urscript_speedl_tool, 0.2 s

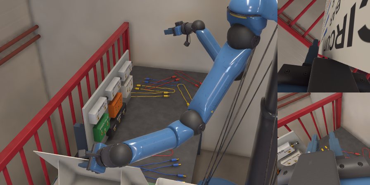R 157 697 1812, -68 34 65, 69 0 72, 28. L -228 831 868, -66 56 49, -20 50 -84, 28. Base. Camera 1157, -2 53 85, 100 3 0

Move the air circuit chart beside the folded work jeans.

speedl(in_tool([0.000, 0.000, 0.000, 0.00, 0.00, 0.00]), a=5) # right
rq_move(179) # right
speedl(in_tool([0.008, -0.004, -0.063, 0.00, 0.00, 0.00]), a=5) # left
rq_move(180) # left
set_base([0.000, 0.000, 0.00])
